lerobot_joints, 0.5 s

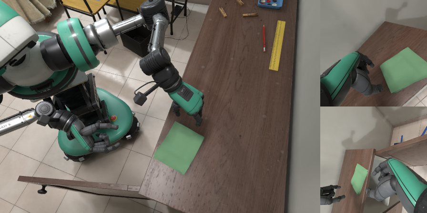R joints 132 17 -101 120 38 -56 -160, 508 199 882, 24 95 -18, 78 -30 -55, 26, tips 15 18 124, 15 75 125, 6 44 74, -10 40 66, -21 39 59. L joints 4 97 39 113 70 -83 57, 561 432 890, 5 2 -100, -85 -52 -5, 36, tips 15 -12 125, 15 -82 126, 7 -44 75, -10 -40 66, -21 -39 60. Torso joints 62. Camera 780 285 1454, -46 14 -88, 42 90 -8
{"right_j1.pos": 132.3, "right_j2.pos": 16.6, "right_j3.pos": -101.4, "right_j4.pos": 119.8, "right_j5.pos": 37.7, "right_j6.pos": -56.0, "right_j7.pos": -160.2, "right_grip.pos": 27, "right_thumb_x.pos": 15.0, "right_thumb_y.pos": 18.4, "right_thumb_z.pos": 124.4, "right_index_x.pos": 15.1, "right_index_y.pos": 75.3, "right_index_z.pos": 125.3, "right_middle_x.pos": 6.4, "right_middle_y.pos": 43.5, "right_middle_z.pos": 74.1, "right_ring_x.pos": -9.5, "right_ring_y.pos": 40.5, "right_ring_z.pos": 66.2, "right_little_x.pos": -20.9, "right_little_y.pos": 39.3, "right_little_z.pos": 59.4, "left_j1.pos": 3.9, "left_j2.pos": 97.1, "left_j3.pos": 38.9, "left_j4.pos": 112.6, "left_j5.pos": 70.3, "left_j6.pos": -82.8, "left_j7.pos": 57.5, "left_grip.pos": 38, "left_thumb_x.pos": 14.8, "left_thumb_y.pos": -11.5, "left_thumb_z.pos": 124.5, "left_index_x.pos": 14.7, "left_index_y.pos": -82.0, "left_index_z.pos": 125.6, "left_middle_x.pos": 6.5, "left_middle_y.pos": -43.6, "left_middle_z.pos": 74.7, "left_ring_x.pos": -9.9, "left_ring_y.pos": -40.0, "left_ring_z.pos": 65.9, "left_little_x.pos": -21.3, "left_little_y.pos": -39.3, "left_little_z.pos": 59.5, "t1.pos": 62.4}

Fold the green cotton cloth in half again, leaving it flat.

{"right_j1.pos": 132.4, "right_j2.pos": 16.6, "right_j3.pos": -101.3, "right_j4.pos": 119.8, "right_j5.pos": 37.8, "right_j6.pos": -56.0, "right_j7.pos": -160.2, "right_grip.pos": 27, "right_thumb_x.pos": 15.1, "right_thumb_y.pos": 18.4, "right_thumb_z.pos": 124.4, "right_index_x.pos": 15.4, "right_index_y.pos": 75.4, "right_index_z.pos": 125.3, "right_middle_x.pos": 6.3, "right_middle_y.pos": 43.5, "right_middle_z.pos": 73.8, "right_ring_x.pos": -9.6, "right_ring_y.pos": 40.6, "right_ring_z.pos": 66.2, "right_little_x.pos": -21.5, "right_little_y.pos": 39.2, "right_little_z.pos": 59.0, "left_j1.pos": 14.4, "left_j2.pos": 81.0, "left_j3.pos": 50.2, "left_j4.pos": 124.4, "left_j5.pos": 68.6, "left_j6.pos": -97.9, "left_j7.pos": 43.8, "left_grip.pos": 53, "left_thumb_x.pos": 14.8, "left_thumb_y.pos": -2.4, "left_thumb_z.pos": 124.5, "left_index_x.pos": 14.7, "left_index_y.pos": -90.7, "left_index_z.pos": 125.6, "left_middle_x.pos": 6.5, "left_middle_y.pos": -43.5, "left_middle_z.pos": 74.7, "left_ring_x.pos": -10.3, "left_ring_y.pos": -40.3, "left_ring_z.pos": 65.4, "left_little_x.pos": -21.0, "left_little_y.pos": -39.3, "left_little_z.pos": 59.5, "t1.pos": 62.0}
